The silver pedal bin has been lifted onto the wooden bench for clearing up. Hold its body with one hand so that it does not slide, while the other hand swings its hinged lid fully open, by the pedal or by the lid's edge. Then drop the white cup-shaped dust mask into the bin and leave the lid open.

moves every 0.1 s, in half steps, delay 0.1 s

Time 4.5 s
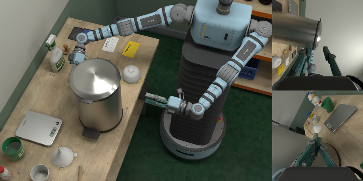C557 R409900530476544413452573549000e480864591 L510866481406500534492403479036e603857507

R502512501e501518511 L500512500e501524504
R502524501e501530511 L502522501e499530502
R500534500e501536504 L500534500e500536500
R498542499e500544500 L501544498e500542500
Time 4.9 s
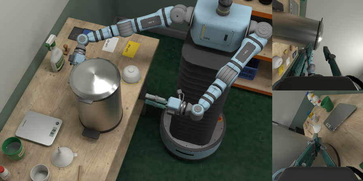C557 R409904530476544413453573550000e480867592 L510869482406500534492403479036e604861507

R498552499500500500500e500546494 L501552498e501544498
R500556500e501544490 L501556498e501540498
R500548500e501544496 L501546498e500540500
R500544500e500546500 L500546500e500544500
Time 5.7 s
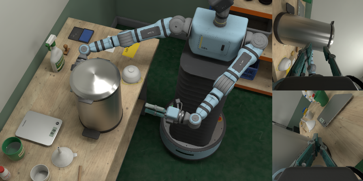C557 R409925530476544413453573550000e480887590 L510891481406500534492403479036e604881507

R500544500e500544500 L500546500e500544500
R500542500e499544502 L500542500e500544500
R500542500e501546502 L501542498e500546500
R500542500e501546504 L502542499e500548500
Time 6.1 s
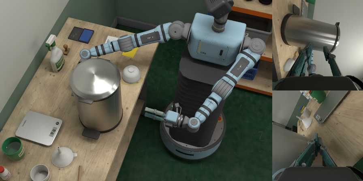C557 R409935530476544413453573550000e480897591 L510901481406500534492403479036e604891507

R500536500e501546511 L500536500e499550502
R500522500e501534511 L500524500e499540502
R502512501 L500512500
L502502501
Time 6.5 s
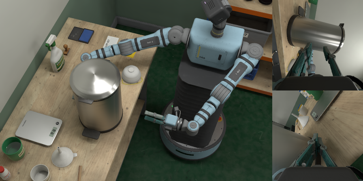C557 R408943530476544413453573550000e480907592 L510908481406500534492403479036e603901507

hold
hold
hold
R501502498
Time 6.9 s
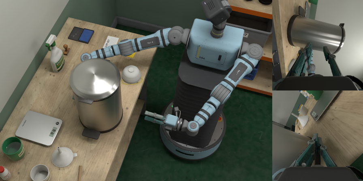C557 R409943530476544413452573550000e480907592 L510909481406500534492403479036e603900507

R506506487
R513508477499496502500
R520506468499494502500
R526506462498492499500
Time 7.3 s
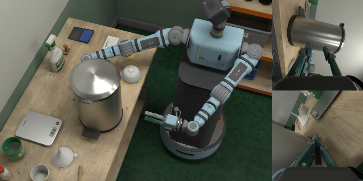C557 R410944528477543413452573549000e481908591 L510909481406500534492403479036e603900507

R530504463497492497500
R535504460495492494500
R537504459495492494500
R538504457495492494500 L503500497
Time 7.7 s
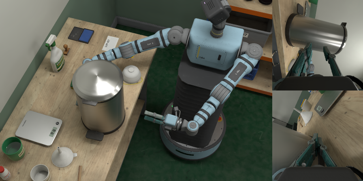C557 R415945520482542411451574545000e482911590 L510909482406500534492403479036e603901507

R538504457495490494500
R538502461495490494500
R540502464495490494500
R539502466497492495500
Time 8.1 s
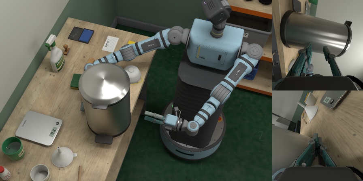C557 R422945512489539409451578540000e483914588 L510909481406500534492403479036e603901507

R533502472497492495500
R526500483
R515500490
R507500496500498500500 L502500499
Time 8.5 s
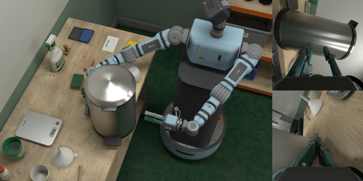C557 R428945506494538408452580536000e484916586 L510909481406500534492403479036e603900507

hold
hold
R512500495501498496500
R522500490502496492500 Le501512504
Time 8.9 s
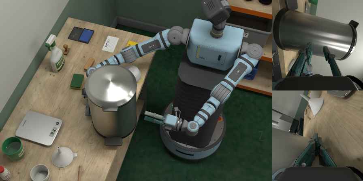C557 R428945505495538408452580536000e484916586 L510909481406500534492403479036e603900507

R532500484503492488500 Le501512504
R535500481504492487500
R535500479504494485500
R537500480503492484500
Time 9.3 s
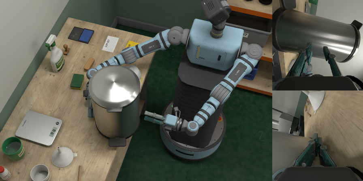C557 R433946503501540408457583536000e485917585 L510909481406500534492403479036e603901507

R535500481502492486500
R529500486503494488500
R524498488503496490500
R519498491500496492500
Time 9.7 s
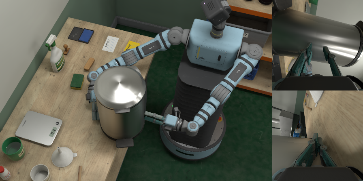C557 R439946499509542410463586537000e485917581 L510909481406500534492403479036e603900507

R516498494
R514498496501498496500
hold
hold
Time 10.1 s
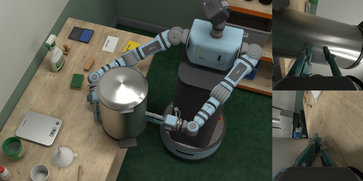C557 R441947497512543410467587537000e486917580 L510909481406500534492403479036e603900507

hold
R509498498
R513498500
hold
hold
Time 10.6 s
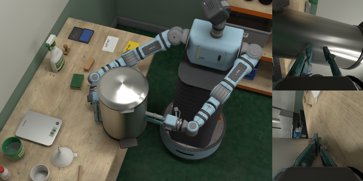C557 R442947497512543410467587537000e486918581 L510909481406500534492403479036e604900507

R509498498
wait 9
R496500501
R484496504500500500500
R479472506503500505500
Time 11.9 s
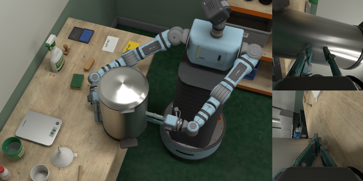C557 R441947497513543410467587537000e486917580 L510909481406500534492403479036e604900507

R479446506505498510500 L499500502
R476420505506496514500
R470404504507496519500
R470398504510496522500
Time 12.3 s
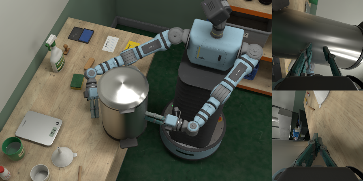C557 R437936498511546412461583539000e483910578 L510909481406500534492403479036e603900507

R473396507510498524500 L499500502
R476398505510500524500 Le500494500
R477396506510500524500
R482398505508500523500 L498498501
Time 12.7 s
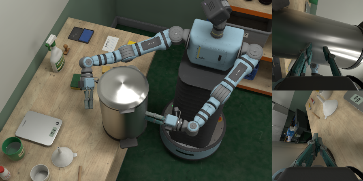C557 R430913500504554416446572544000e481896573 L510909481406500534492403479036e603900507

R486394506505502524500
R491394504505502526500
R495394503507502527500
R502396499509504526500
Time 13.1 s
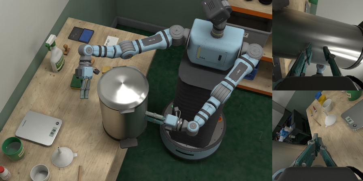C557 R427890501493559419435558548000e481883569 L510909481406500534492403479036e603899507

R510396493511506526500
R522400483515506527500
R533404472517508528500
R546416457517510528500
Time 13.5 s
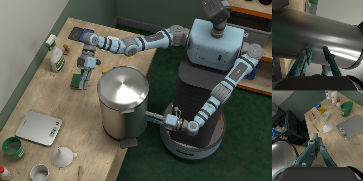C557 R430868500479563425427540555000e486868562 L510909481406500534492403479036e603899507

R554430445519510528500
R563446433519508528500
R569460428515508527500
R571474427515508527500
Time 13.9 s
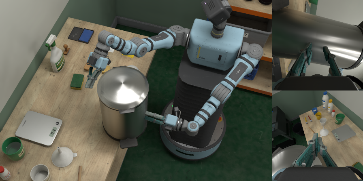C557 R441852489460567437425516564000e498857550 L510909481406500534492403479036e603898507

R575480430515510527500
R579486429513510527500 L498500501
R580494434512510529500
R581502438512510529500
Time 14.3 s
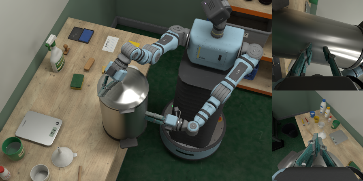C557 R458847474443563448429494570000e514856537 L510909481406500534492403479036e603898507

R581510438511508528500
R582518441510508530500
R583524445509506532500
R580532453511506532500
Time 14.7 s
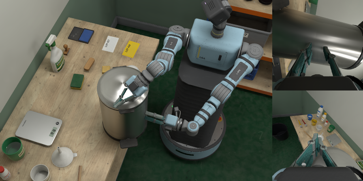C557 R476849460426553458438472574000e531859528 L510909481406500534492403479036e603898507

R571538464514508531500
R561542478514510531500
R548546491514512531500
R534548504516516530500
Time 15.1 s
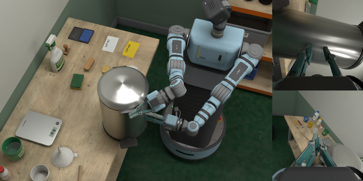C557 R492857452413536467452451573000e545866523 L510909481406500534492403479036e603898507

R521550514517520526500
R509548528516522523500 L496500501
R503546534514522523500
R499536533512520516500
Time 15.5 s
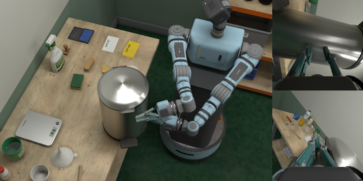C557 R498867454403519483474434571000e552876521 L510909481406500534492403479036e603898507

R496526528509516511500
R495514517505510506500
L498500501
R494502505
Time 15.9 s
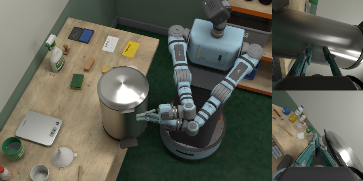C557 R498873459401510494488428568000e553883521 L510909481406500534492403479036e603898507

hold
hold
hold
hold
R497500503
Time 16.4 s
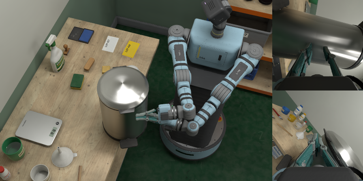C557 R498873460401511495489428568000e553882521 L510909481406500534492403479036e603898506

hold
hold
hold
R483498508501502502500
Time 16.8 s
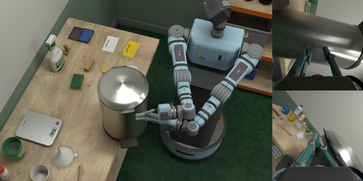C557 R498873460401511495489428568000e553883521 L510909481406500534492403479036e603898506

R469498512501506504500
R468500511500506506500
R472498511500504506500
R483488508
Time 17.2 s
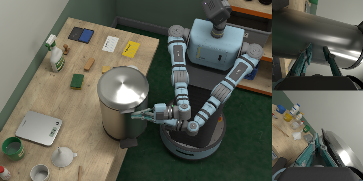C557 R491873462400507499494427568000e550886520 L510909481406500534492403479036e603898506

R495478503
R499464502
R497450503500498500500
R495432511500496500500
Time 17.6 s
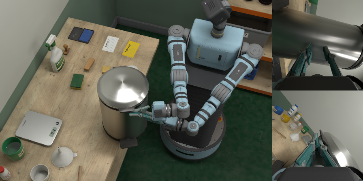C557 R490867462400507499494427568000e549882520 L510909481406500534492403479036e603898506

R491420522500496500500
R491416531
R490414535
R490418541498502501500
